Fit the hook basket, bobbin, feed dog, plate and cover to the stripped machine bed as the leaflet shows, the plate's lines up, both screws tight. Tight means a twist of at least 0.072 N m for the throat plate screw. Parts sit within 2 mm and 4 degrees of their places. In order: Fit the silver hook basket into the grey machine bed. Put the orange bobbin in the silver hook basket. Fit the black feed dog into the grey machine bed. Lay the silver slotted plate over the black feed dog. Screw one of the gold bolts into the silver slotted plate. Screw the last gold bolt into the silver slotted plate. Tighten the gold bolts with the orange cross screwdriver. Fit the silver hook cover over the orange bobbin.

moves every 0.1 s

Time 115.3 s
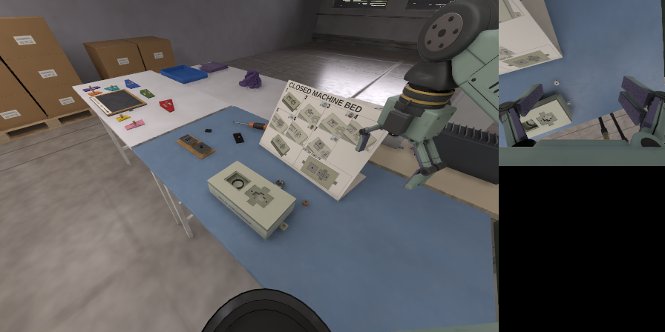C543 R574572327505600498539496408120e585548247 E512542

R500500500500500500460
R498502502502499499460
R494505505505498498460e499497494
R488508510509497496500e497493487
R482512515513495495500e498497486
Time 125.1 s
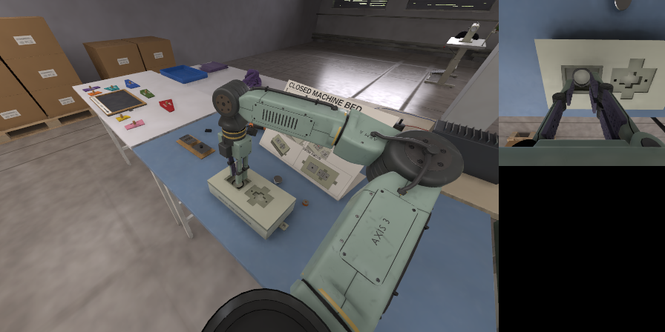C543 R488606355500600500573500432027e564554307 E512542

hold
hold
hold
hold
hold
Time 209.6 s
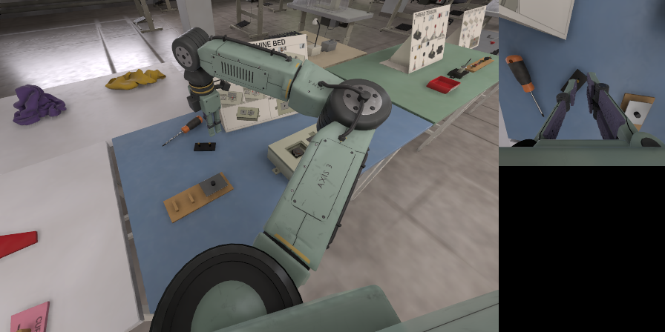C551 R464602374500600509569506428018e541552321 E487551

R482520500491481499500e480509515
R491518500495489500500e491505507
R497513500
R499509500
R500506500
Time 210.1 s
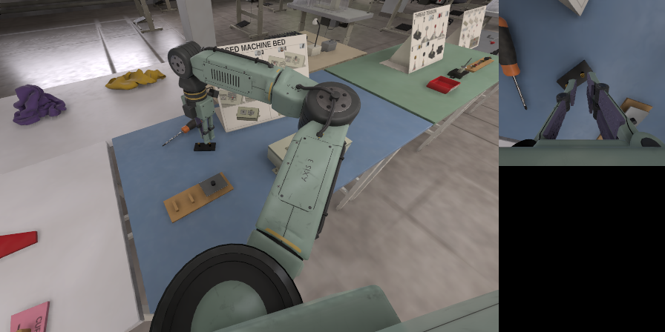C551 R459610374500600500582500442018e535556325 E487551

R500503500500500500500
hold
hold
hold
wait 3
R501506500
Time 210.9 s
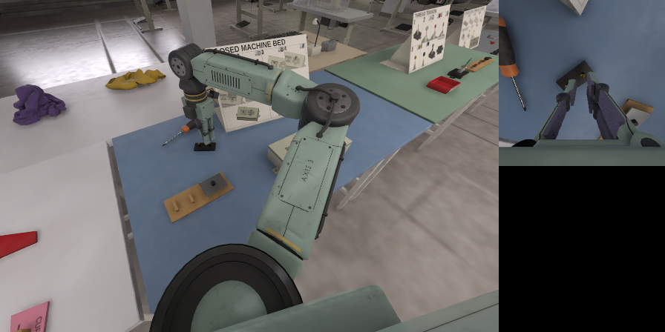C551 R459611374500600500582500442018e535557326 E487551

R502511499
R501513499
R500512500
R500509500
R500506500
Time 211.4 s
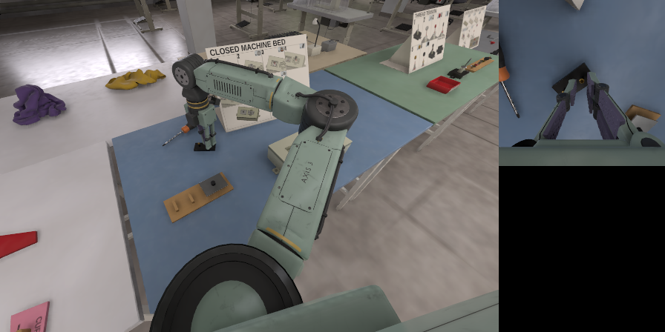C551 R460617373500600500582500442018e536560326 E487551

hold
R500501500
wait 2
R500500500501500500482
hold
R500500500500500500500
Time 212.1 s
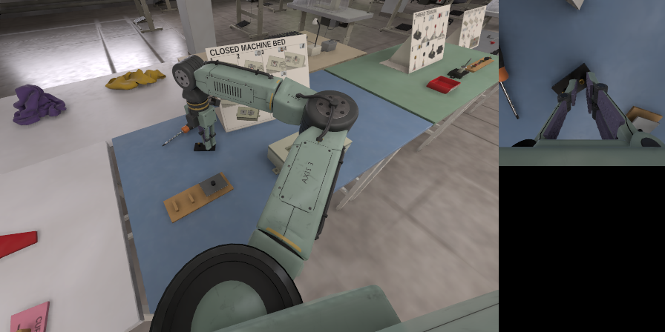C551 R460618373500600501582500442012e537560326 E487551

hold
hold
hold
R500496500e499495499
R500490500e500493498
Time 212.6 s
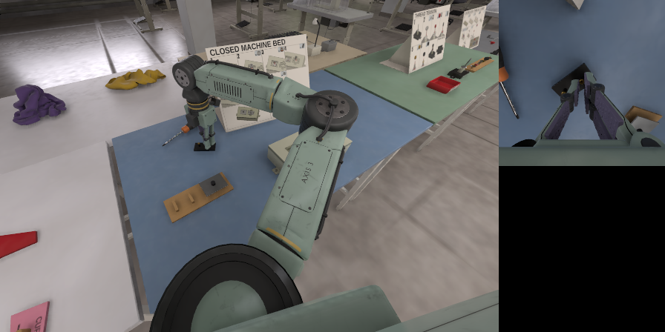C551 R460617373500600500582500442008e536559326 E487551

R502482500e500490497
R505474500e501488496
R514470500e507487492
R528472500e517488486
R542479500e526492480
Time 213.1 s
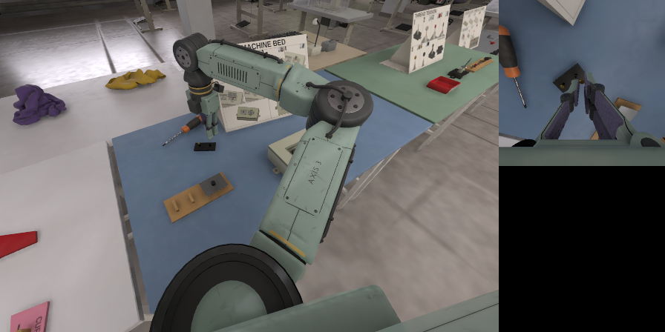C551 R466604373500600501582500442008e540554322 E487551

R551488499e531498477
R555494499499499500500e532503476
R555496500e530502475
R555496500e528502474
R556496500e526503474
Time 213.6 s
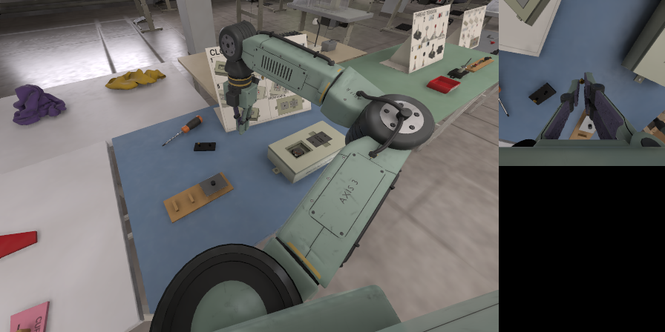C551 R494600373499600500582500443008e556554309 E487551

R556496499e524503474
R555495500500499499500e521503475
R553495500e518502476
R555496500e516503478
R555496499e514503479
